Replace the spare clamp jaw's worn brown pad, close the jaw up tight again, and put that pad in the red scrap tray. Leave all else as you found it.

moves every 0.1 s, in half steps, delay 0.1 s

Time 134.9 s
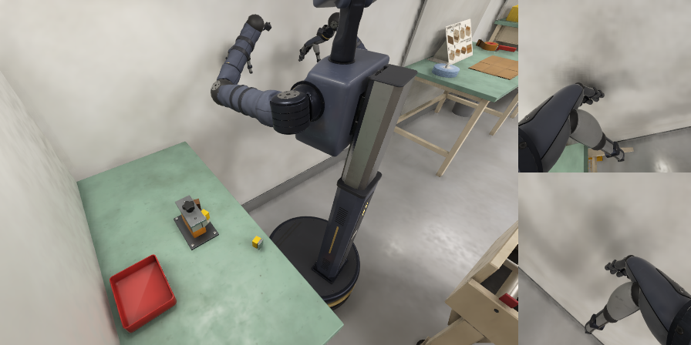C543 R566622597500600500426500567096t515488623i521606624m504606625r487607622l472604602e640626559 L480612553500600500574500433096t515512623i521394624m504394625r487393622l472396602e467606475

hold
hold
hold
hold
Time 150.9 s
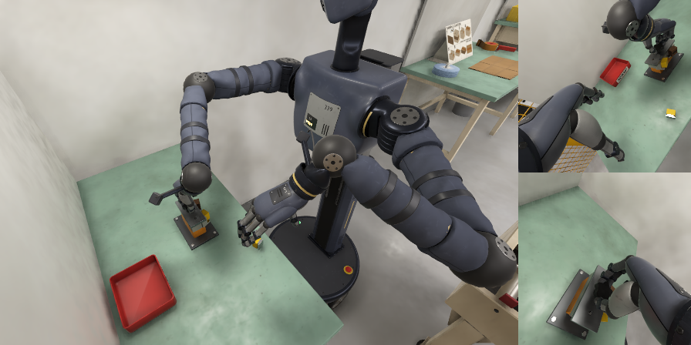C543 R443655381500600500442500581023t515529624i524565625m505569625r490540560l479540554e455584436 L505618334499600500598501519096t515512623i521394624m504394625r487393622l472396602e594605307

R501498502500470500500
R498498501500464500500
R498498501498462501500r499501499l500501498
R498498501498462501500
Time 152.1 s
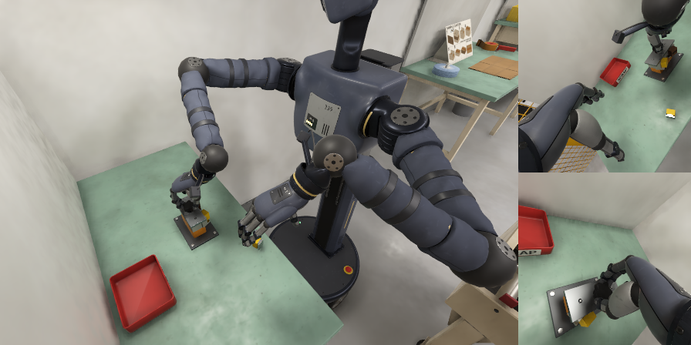C543 R443655381499600500401499517022t515529624i524563625m506568625r490543556l478541551e450578449 L505618334499600500598501519096t515512623i521394624m504394625r487393622l472396602e594605307

R497500500499464498500e491488529
R497500500499464498500
R497500500500462500500
R497500500500462500500
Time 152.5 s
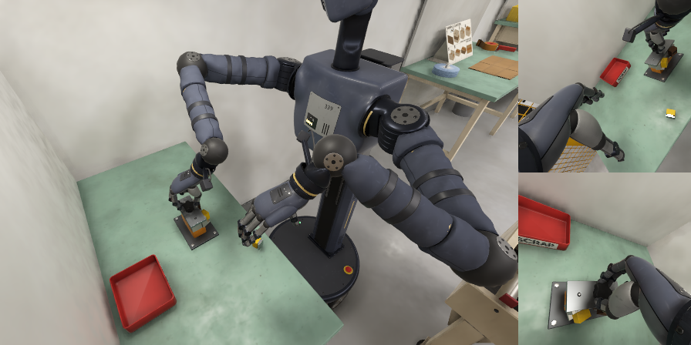C543 R443655381500600500401500490022t515529624i524564625m506568625r490543556l478541551e448576455 L505618334499600500598501519096t515512623i521394624m504394625r487393622l472396602e595604307

R496500498500466500500
R496500498500478500500
hold
hold
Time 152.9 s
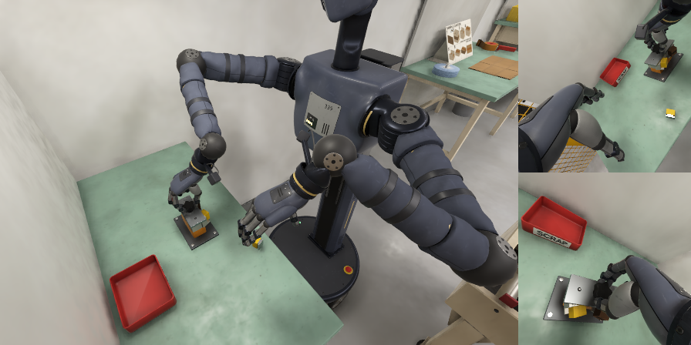C543 R443655381500600500405500470022t515529624i524563625m506568625r490543556l478541551e446576461 L505618334499600500598501519096t515512623i521394624m504394625r487393622l472396602e595605307

R497500500500478500500e497494520
R497500500500454500500
R497500500499444498500
R496500498499444498500e494498546
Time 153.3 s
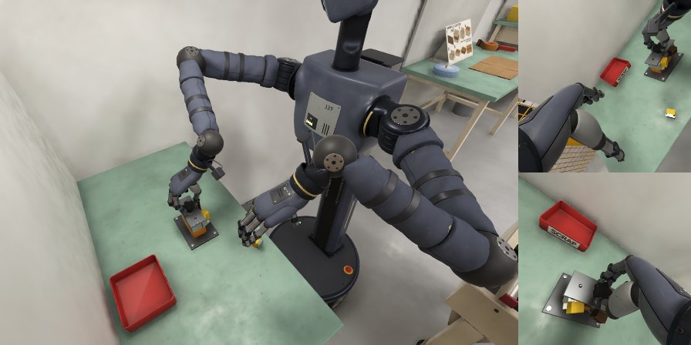C543 R444655381499600501413500450022t515529624i524564625m506568625r490543556l478541551e445575465 L505618334499600500598501519096t515512623i521394624m504394625r487393622l472396602e594605307

R496500498498444501500
R496500498498444501500
R496500498500444500500e499494533
R496500498502444499500
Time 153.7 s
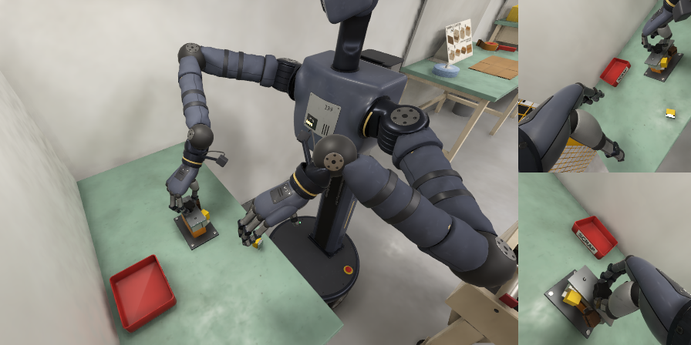C543 R444655381499600500437499422022t515529624i524563625m506568625r490543556l478541551e444575474 L505618334499600500598501519096t515512623i521394624m504394625r487393622l472396602e594605307

R496500498500442497500t505534485i497482493
R497500500499442498500
R499500498498444501500
R498500497500444500500e491538514
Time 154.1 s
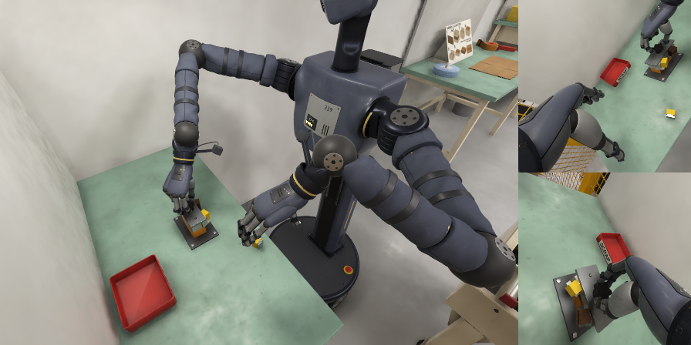C543 R444655381499600500480500402021t516529624i525563625m506567625r490543556l478541551e444574478 L505618334499600500598501519096t515512623i521394624m504394625r487393622l472396602e594605307

R498500497499444498500
R499500498499444498500
R499498498500444500500
R500498497502444499500
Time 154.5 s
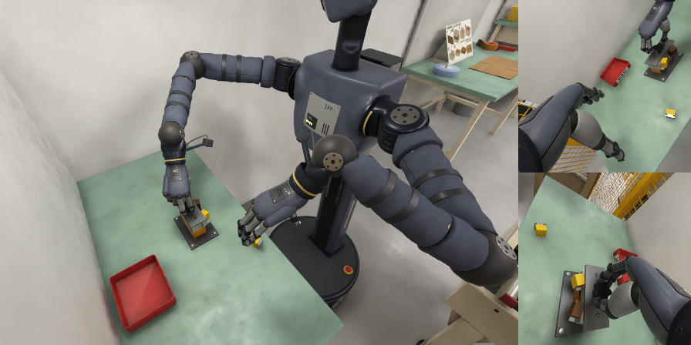C543 R444655381499600500520500402021t516529624i525564625m506567625r490543556l478541551e443583481 L505618334499600500598501519096t515512623i521394624m504394625r487393622l472396602e594605307

R500498497499442498500
R500498497499442498500
R500498497499442498500e501522454
R500498497502444499500
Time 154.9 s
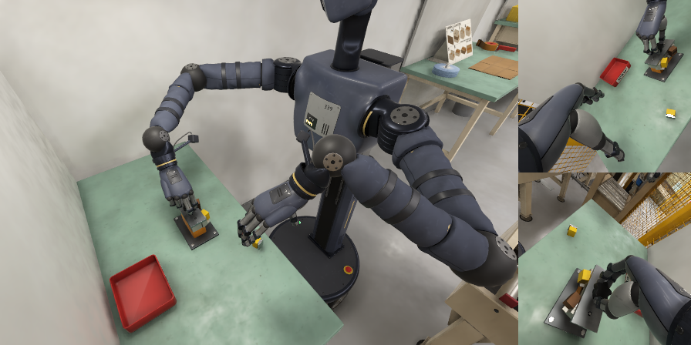C543 R444655381499600499559500419021t517529624i526564625m506567625r490543556l478541551e442592476 L505618334499600500598501519096t515512623i521394624m504394625r487393622l472396602e594605307

R502498496502444499500
R502498496502442499500
R502498496500442500500
R502498496500448500500e512502442
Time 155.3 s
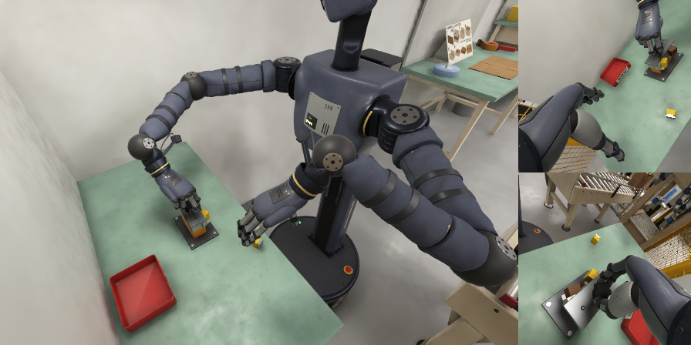C543 R444655381500600500587500450021t517529624i526564625m506567625r490543556l478541551e443595466 L505618334499600500598501519096t515512623i521394624m504394625r487393622l472396602e595604307

R502496496502466499500t503534485i495481493m500487495
L502500499
hold
hold
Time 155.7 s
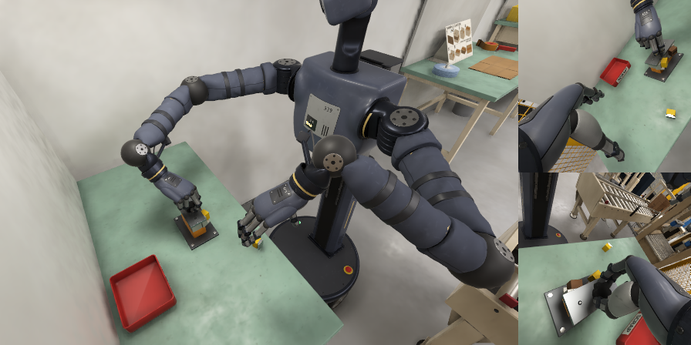C543 R444654381500600500595500469021t517529624i524564625m506567625r490543556l478541551e445596458 L505618334499600500598501519096t515512623i521394624m504394625r487393622l472396602e594605306

Rt501526490i497485495m500490496
Rt500509498i499495499m500496499
Rt500499500i500501500m500501500
R502498496t500498500i500502500m500502500
Rt500497500i500504500m500503500
Rt500497500i500504500m500504500 L500500500
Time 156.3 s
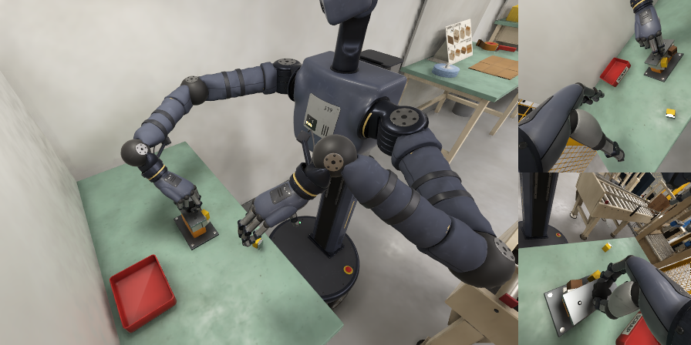C543 R444654381500600500595500469025t517527624i525566626m506569625r490543556l478541551e445596458 L505618334499600500598501519096t515512623i521394624m504394625r487393622l472396602e594605306

Rt499487500i500513500m500513500r500498503l500500503
Rt498482499i500517499m500513500r500499503l500499503
Rt498487500i498513499m500508500r500498506l501498506
Rt499496500i499504500r500499503l500499504
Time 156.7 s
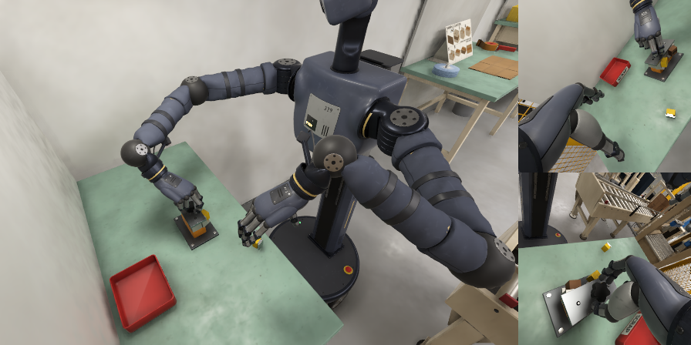C543 R444654381500600500595500468048t516516624i525578626m506580625r490542558l478541553e445596457 L505618334499600500598501519096t515512623i521394624m504394625r487393622l472396602e594605306

Rl500500503
Rr500500502l500500502
Ri500499500
Rr500500502
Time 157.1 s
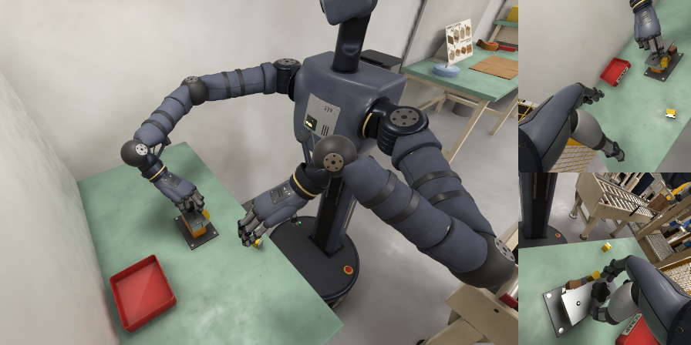C543 R444654381500600500595500468056t515512624i524582626m506582625r490541562l478540558e445596457 L505618334499600500598501519096t515512623i521394624m504394625r487393622l472396602e594605306

Rr500500502l501500501
Rr500500502
R500502503
R498504504500506500500r500499501l500499501
R500502503500542500500r500499501
R500500503498580501500e481488583
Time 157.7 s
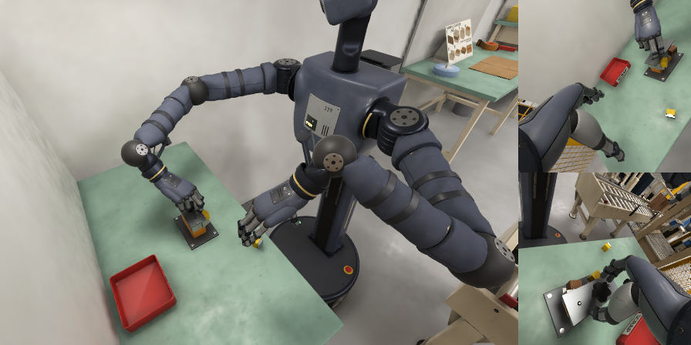C543 R444655381500600500594500467055t515512624i524582625m506582625r490541565l479539559e445596458 L505618334499600500598501519096t515512623i521394624m504394625r487393622l472396602e594605306

R498498504498598501500
R501498504497602500500e491464583
R503498500497594500500 L500500500
R503498498497584500500
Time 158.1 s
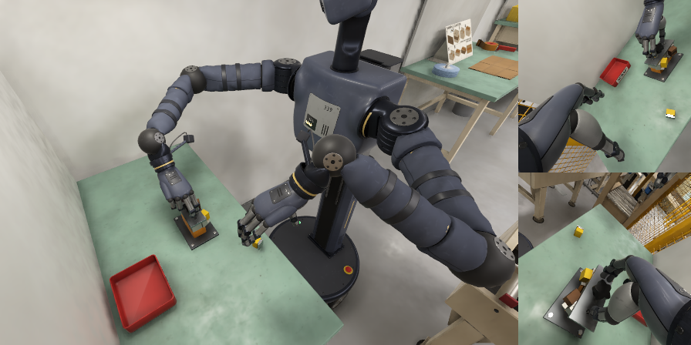C543 R443655382499600501555501416055t515512624i524582625m506582625r490540566l479539560e442592475 L505618335500600500598500519096t515512623i521394624m504394625r487393622l472396602e594605306

R503498498499574498500e509424513
R501500502499564498500
R501498502500556500500e510444493
R503498500500552500500e503482498
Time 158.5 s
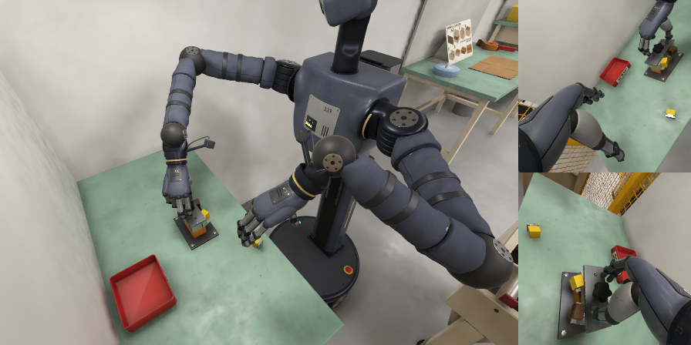C543 R443655381500600500503500400055t515512624i524582625m506582625r490540566l479539560e444577479 L505618334499600500598500519096t515512623i521394624m504394625r487393622l472396602e594606306

R502500499500558500500e497516502
R500502500500568500500e491546501
R499498498498576501500e490554493
R498498497498586501500
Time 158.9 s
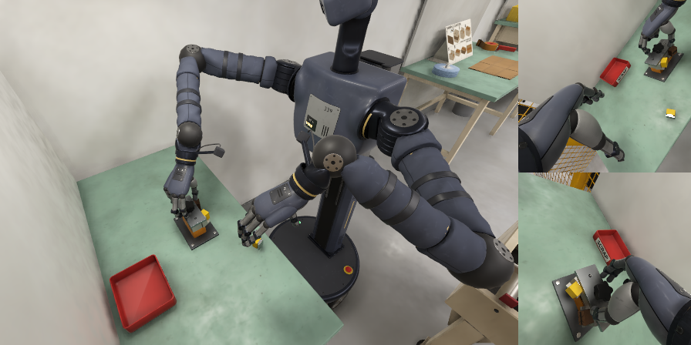C543 R444655381500600500461500408055t515512624i524582625m506582625r490540566l479539560e443579480 L505618334499600500598501519096t515512623i521394624m504394625r487393622l472396602e594606306

R499498498500596500500
R500500497500600500500e508504420
R500502497501602502500
R500500500503602500500e519504407
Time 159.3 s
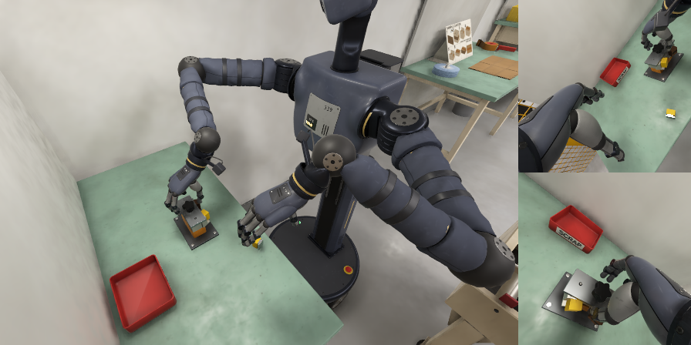C543 R443655381500600499412500453055t515512624i524582625m506582625r490540566l479539560e443584469 L505618334499600500598501519096t515512623i521394624m504394625r487393622l472396602e594605306

R501500502502602499500e524500408
R500502500502604499500
R500502500502604499500e531510418
R500502500502602499500e535502422
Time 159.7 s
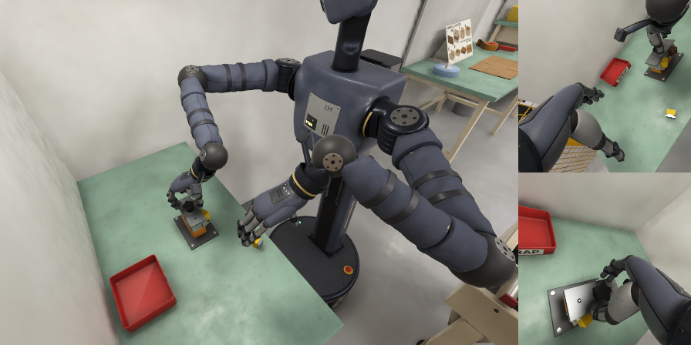C543 R443655381500600499403500526055t515512624i524582625m506582625r490540566l479539560e448586451 L505618334499600500598501519096t515512623i521394624m504394625r487393622l472396602e594605307

R500498500503600500500e535502432
R502498499502568499500e524502455
R503500500502528499500e513492481
hold
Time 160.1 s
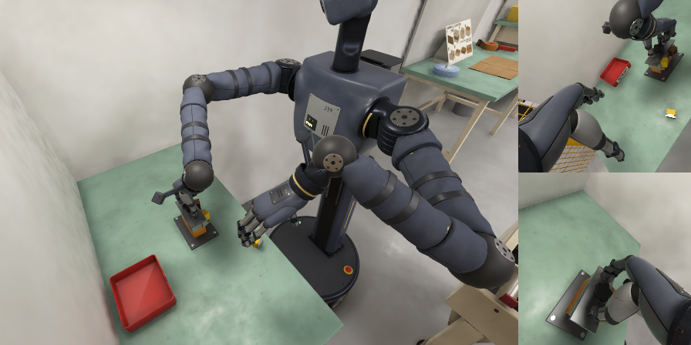C543 R443655381500600500440500580055t515512624i524582625m506582625r490540566l479539560e454587438 L505618334499600500598501519096t515512623i521394624m504394625r487393622l472396602e594605306

hold
hold
hold
Rt500505500i500495500m500495500
hold
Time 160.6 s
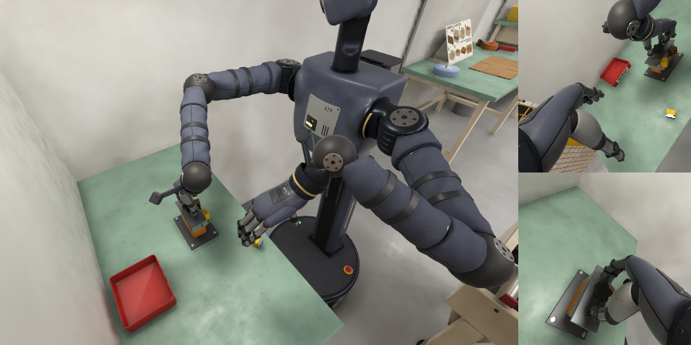C543 R443655381500600500442500582055t515512624i524582625m506582625r490540566l479539560e455586437 L505618334499600500598501519096t515512623i521394624m504394625r487393622l472396602e594605306

Rt500505500i500495500m500495500
Rt500504500i500495500m500495500
Rt500504500i500495500m500495500
Ri500495500m500495500
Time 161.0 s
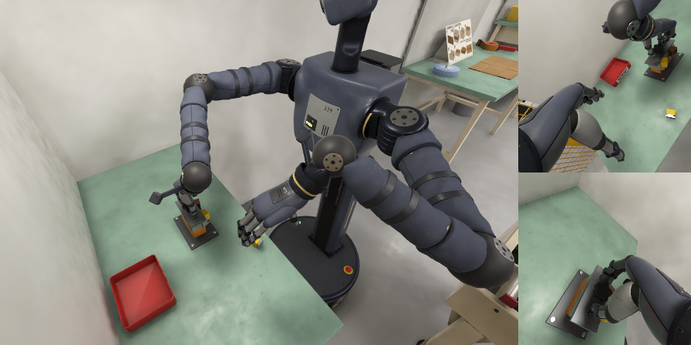C543 R443655381500600500442500581044t515517624i524576625m506576625r490540566l479539560e455586437 L505618334499600500598501519096t515512623i521394624m504394625r487393622l472396602e594605306

Rt500504500i500495500m500495500
Rt500504500i500495500m500495500
Rt500504500i500495500m500498500
Rt500504500i500495500m500501500
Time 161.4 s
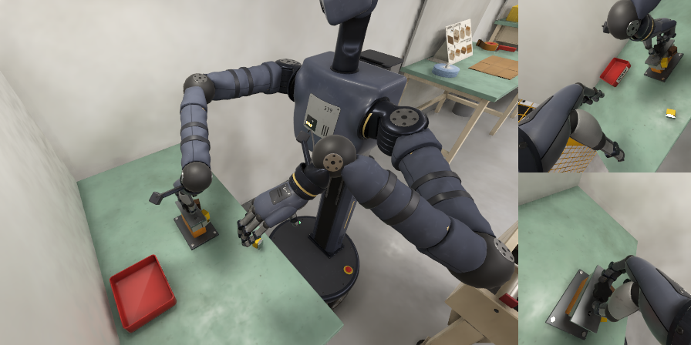C543 R443655382500600500442500581034t515521624i524570625m506571625r490540566l479539560e455586437 L505618334499600500598501519096t515512623i521394624m504394625r487393622l472396602e594605306

Rt500504500i500494500
Rt500504500i499500500
Rt500504500
Rt500504499i499495499m500497499
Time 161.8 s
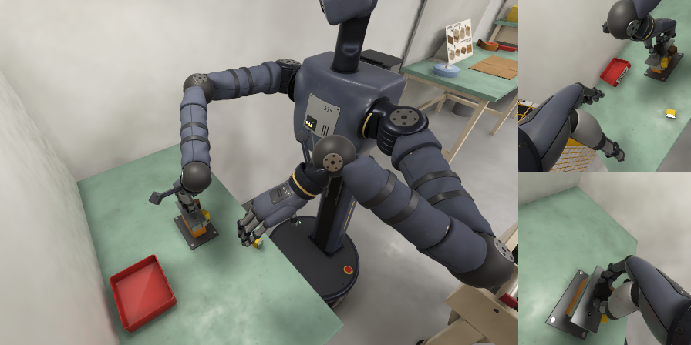C543 R443655381500600500442500581029t515526624i524567626m506572625r490540566l479539560e455586437 L505618334499600500598501519096t515512623i521394624m504394625r487393622l472396602e594605306

R500500500t501516495i499487496m500491497r500501498l500501498
Rt502524492i498482495m500486496r500500497l501500497
Rt502524492i498485495m500488496l501500497
Rt502524492r500500497l501501497
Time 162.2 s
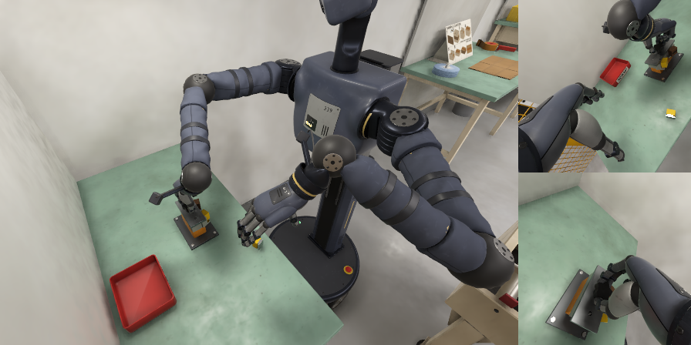C543 R443655381500600500442500581023t515528624i524564625m506569625r490540564l479539558e455586437 L505618334499600500598501519096t515512623i521394624m504394625r487393622l472396602e594605306

Rr500500497l501500497
Ri497487496m500489496l500500498
Rr500500497l500500498
R500498500498490501500
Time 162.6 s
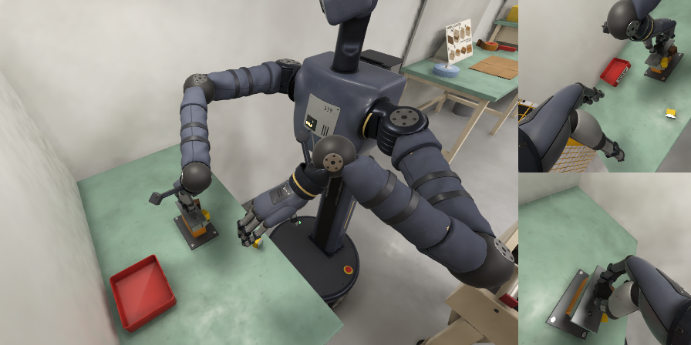C543 R443655381500600500442500582023t515528624i524564625m506569625r490540560l479539555e455586437 L505618334499600500598501519096t515512623i521394624m504394625r487393622l472396602e594605306

R501500502498464501500r500501497l500501498
R501500502500442500500
R501498502500432500500e484474536
R501498502500432500500t503524492r500501499l500501499
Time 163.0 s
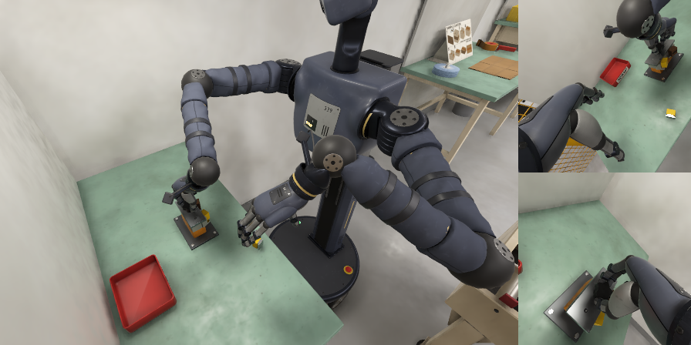C543 R443655381500600500421500561023t515528624i524564625m506569625r490541558l479540552e453584440 L505618334499600500598501519096t515512623i521394624m504394625r487393622l472396602e594605306

R501498502500432500500
R501498502500432500500t503525491i497485495l500501499e483480547
R501498502500432500500t503524492i498486496r499501499l500501499
R501498502500434500500t503525491i498485495
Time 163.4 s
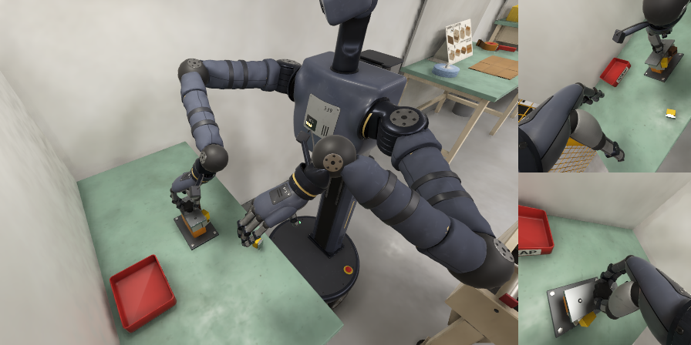C543 R443655381500600500401500514023t515528624i524564625m506569625r490542557l478541551e449579450 L504618334499600500598501519096t515512623i521394624m504394625r487393622l472396602e594606306

R500498500500434500500t504529489i497483494m500487495r499501499e484488556
R500498500500432500500t504532487i496482493m500485494
R500498500500432500500t503526490i497485495m500488496r500501499
R500496500499434498500t503523492i497486496m500490497e489496560
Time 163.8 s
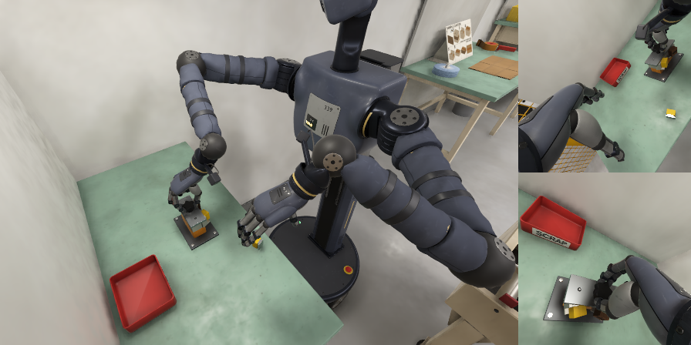C543 R443655381499600500406500465022t515529624i524564626m506568625r490543556l478542551e446577461 L505618334499600500598501519096t515512623i521394624m504394625r487393622l472396602e594605307

R500496500499434498500
R500496500500432500500t503525491i497485495m500489496
R500496500500432500500t504529489i497483494m500488495e499496546
R500498500500432500500t504532487i497481493m500486494
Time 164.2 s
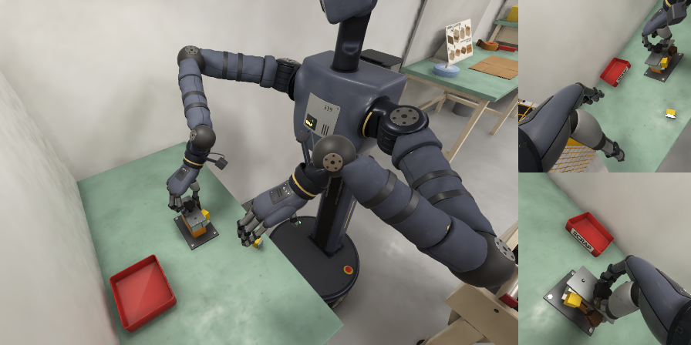C543 R444655381500600500435500424022t515528624i524564626m505568625r490543555l478542551e444577473 L504618334499600500598500519096t515512623i521394624m504394625r487393622l472396602e594605307

R500498503500432500500t504533486m500485494
R498498501500434500500t504532487m500486495
R498498501500438500500
R498498501500442500500t504533485i496481492m500486494
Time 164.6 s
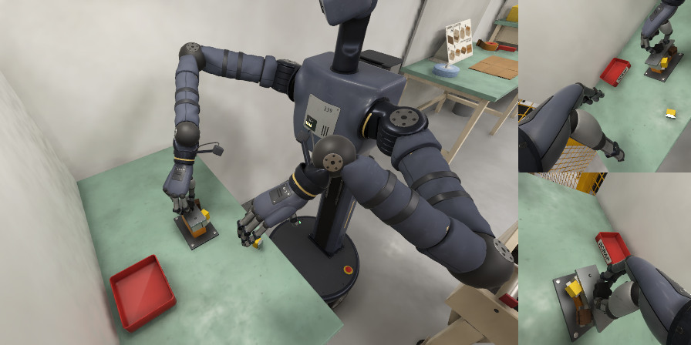C543 R444655381500600500478500402022t515529624i525564626m505567625r490543555l478542551e444576479 L505618334499600500598501519096t515512623i521394624m504394625r487393622l472396602e594606306

R500498500500440500500e491556514
R498496501500436500500
R497496500499434498500
R499496498500432500500
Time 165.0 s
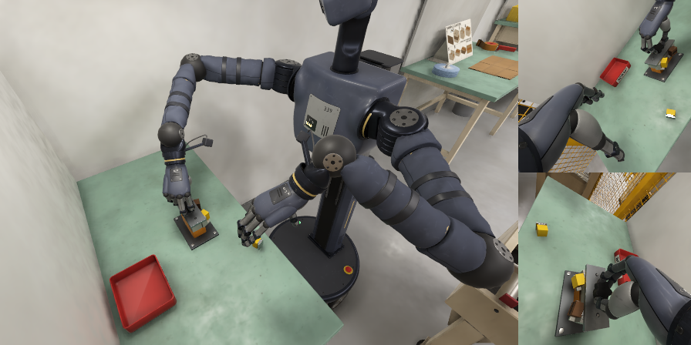C543 R444655381499600500516500401021t516529624i524564626m505567624r490543555l478542551e443585481 L505618334499600500598501519096t515512623i521394624m504394625r487393622l472396602e594606306

R499496498500432500500
R499496498502430499500e502526452
R499494498502430499500
R500494497500432500500t502532487i496478492m501487495
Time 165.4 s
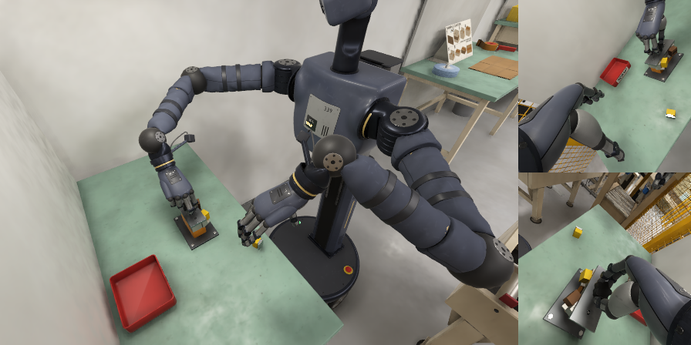C543 R444655381500600500567500425021t517530624i524565626m505567624r490543555l478542551e442594475 L505618334499600500598501519096t515512623i521394624m504394625r487393622l472396602e594606306

R502494499500432500500e510508433
R502494499501432502500
R502494499503452500500
hold
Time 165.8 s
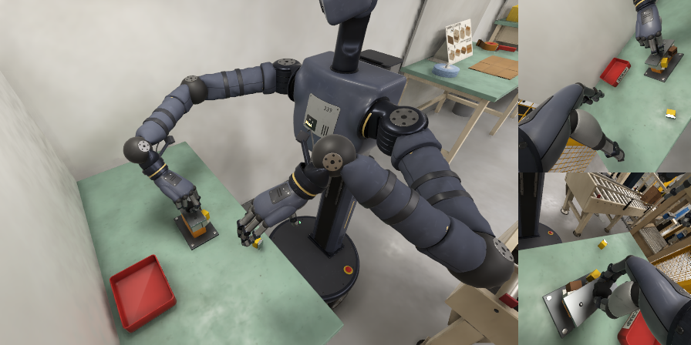C543 R443654381500600499593500464021t517529624i524565626m505567625r490543555l478542551e444597461 L504618334499600500598501519096t515512623i521394624m504394625r487393622l472396602e594605306

hold
Rt501532486
Rt501527489i497481493m500489495
Rt500512497i499492498m500495499 L502500499
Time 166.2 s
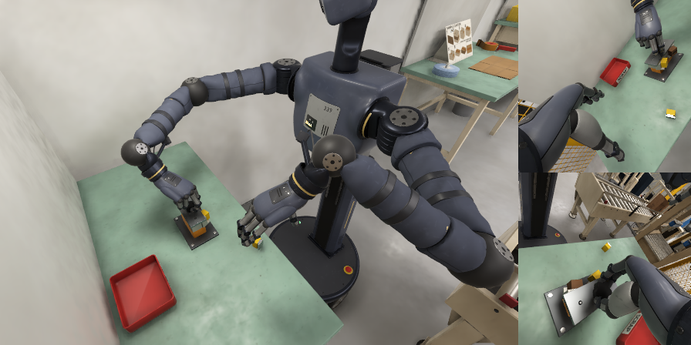C543 R443654382500600500595500468021t516530624i524565626m505567625r490543555l478542551e445597458 L504618334499600500598500519096t515512623i521394624m504394625r487393622l472396602e594605306

Rt501499500i500501500m500501500
Rt501498500i499502500m500502500
Rt500497500i499503500m500503500
Rt500497500i499504500m500503500
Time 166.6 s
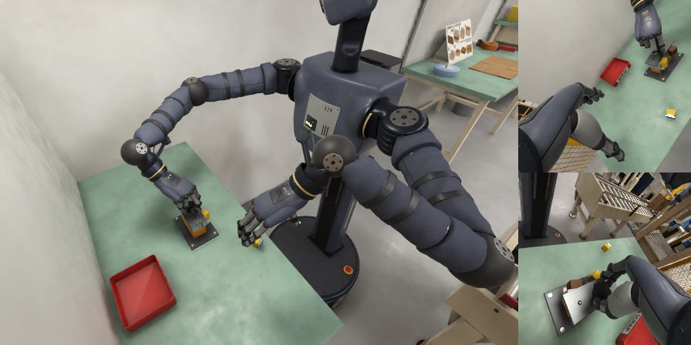C543 R443654381500600500595500468026t517527624i525567626m505569625r490543555l478542551e445597458 L505618334499600500598501519096t515512623i521394624m504394625r487393622l472396602e594605306

Rt499489500i500511499m500511500r500498504l500498503
Rt499485500i500517499m501515500r500499503l500499503
Rt499488500i499513499m501510500r500498507l501498506
Ri499505500m501503500r500499504l501500504
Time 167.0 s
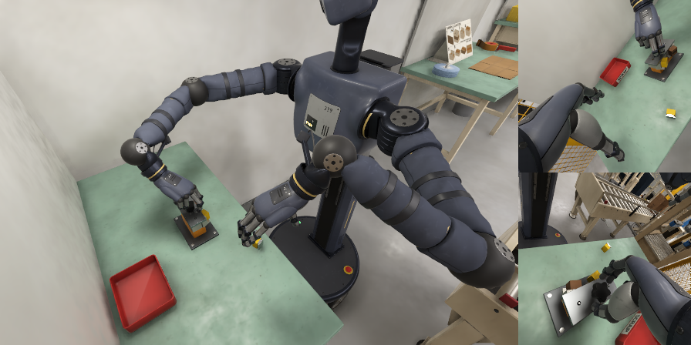C543 R444654381500600500595500468051t515515624i525581625m506582625r490542559l478541553e445597458 L505618334499600500598501519096t515512623i521394624m504394625r487393622l472396602e594605306

Ri499499500l500500503
Ri500498500r500500502l500500502
Rr500500502
Rr500500502
Rr500500502l500500501
Rr500500502
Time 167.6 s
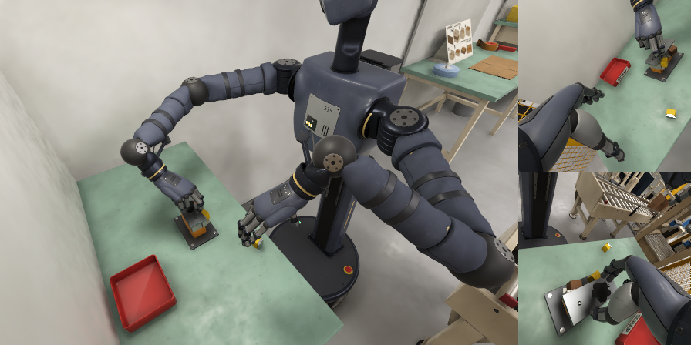C543 R444654381500600500595500468056t515511624i524582625m506582625r490540564l478540558e445597458 L505618334499600500598501519096t515512623i521394624m504394625r487393622l472396602e594605306

Rl500499501
Rl501499501
R500502500
R500506500500502500500
R503506500500534500500
R501502502500574500500e483488575
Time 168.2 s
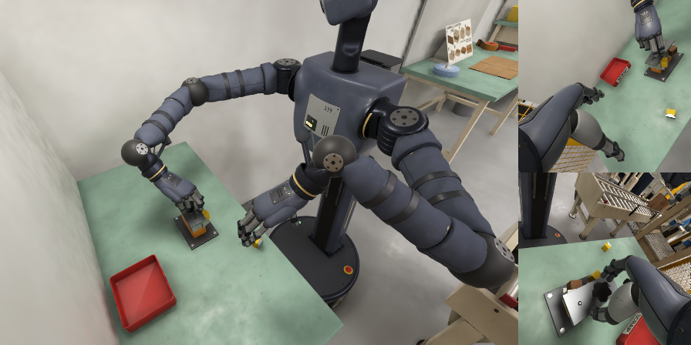C543 R444655381500600500594500465056t515511624i524582625m506582625r490540566l479539560e445597458 L505618334499600500598501519096t515512623i521394624m504394625r487393622l472396602e594605306

R500498503498596501500
R500498503498602501500
R503498500497594500500e496460570
R503498498497582500500e502440543
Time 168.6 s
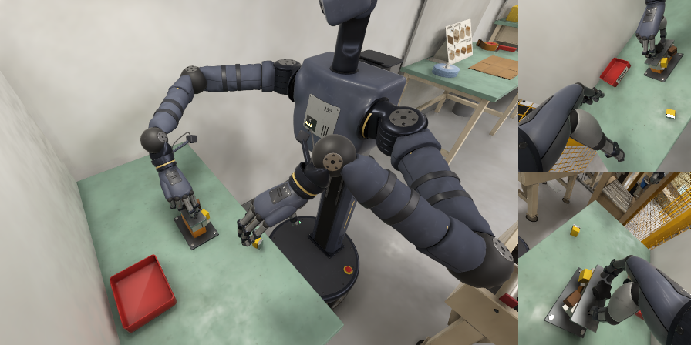C543 R444655381499600501550501414056t515511624i524582625m506582625r490540566l479539560e442594475 L505618334499600500598501519096t515512623i521394624m504394625r487393622l472396602e594606306

R502498499497572500500
R501500502499566498500
R501500502499560498500
R503500500500556500500e503478498
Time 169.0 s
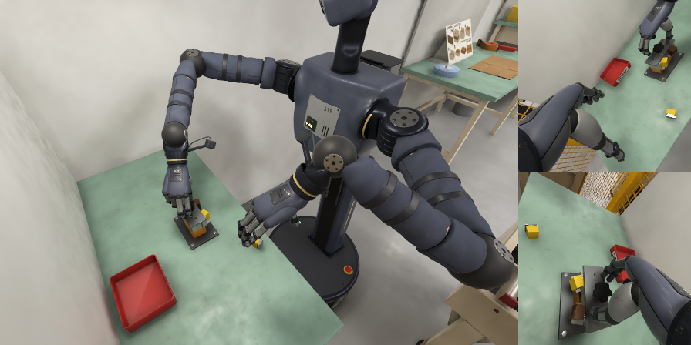C543 R444655381500600500501500400056t515511624i524582625m506582625r490540566l479539560e443581481 L505618334499600500598501519096t515512623i521394624m504394625r487393622l472396602e594606306

R503500500502560499500e497520502
R500500500500570500500e493534498
R497500500498578501500
R498498497498588501500
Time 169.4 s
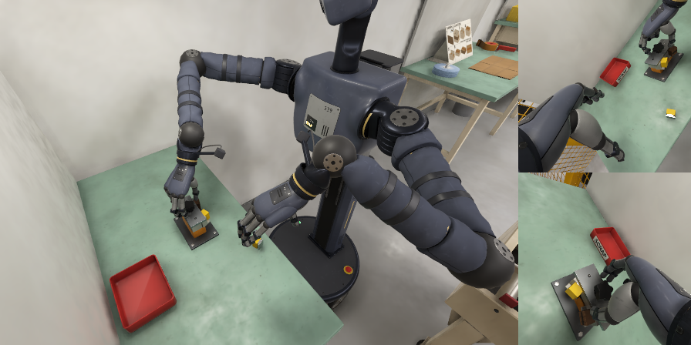C543 R444655381500600500455500411056t515511624i524582625m506582625r490540566l479539560e443582481 L505618334499600500598501519096t515512623i521394624m504394625r487393622l472396602e594606306

R500500497500598500500e505504432
R500500497500602500500
R499500498501602502500e514502411
R500500500503602500500
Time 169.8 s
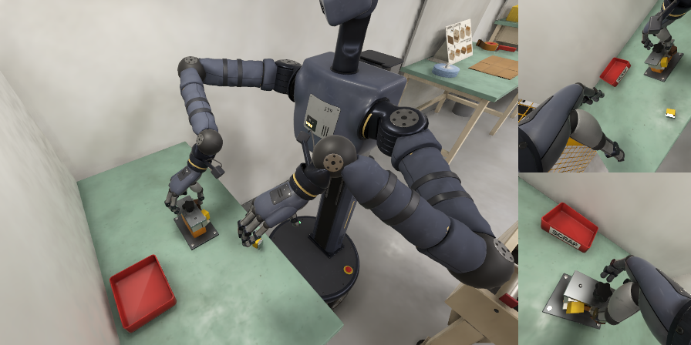C543 R443655381500600499408500461056t515511624i524582625m506582625r490540566l479539560e443584469 L505618334499600500598501519096t515512623i521394624m504394625r487393622l472396602e594606306

R501500502502604499500
R501502502502604499500e526518414
R500502500502602499500e531508418
R502500499502602499500e533504424
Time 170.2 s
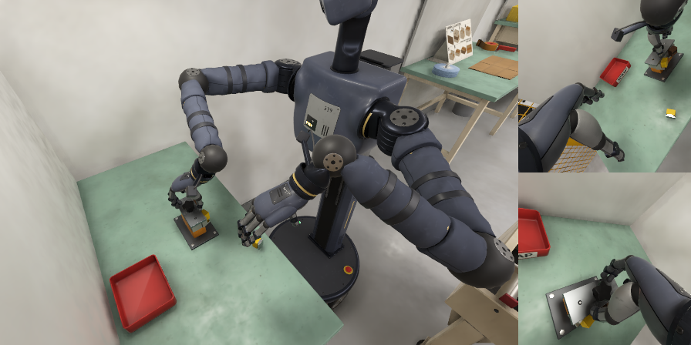C543 R443655381500600499406500535056t515511624i524582625m506582625r490540566l479539560e448587451 L505618334499600500598501519096t515512623i521394624m504394625r487393622l472396602e594605306

R503500500502600499500e535496432
R502498499502568499500
R502498499502528499500
hold
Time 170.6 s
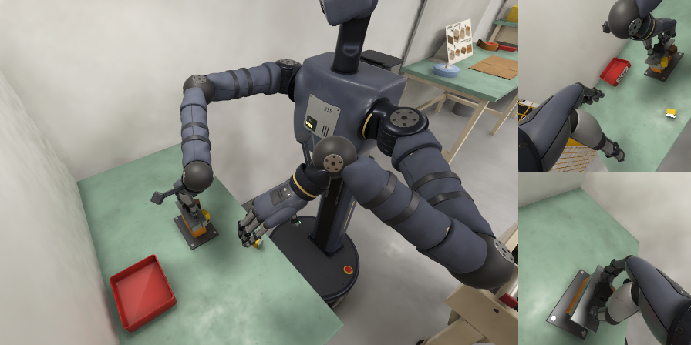C543 R443655381500600500442500581056t515511624i524582625m506582625r490540566l479539560e454587438 L505618334499600500598500519096t515512623i521394624m504394625r487393622l472396602e594606306

hold
hold
hold
Rt500503500i500497500m500497500 L500500500
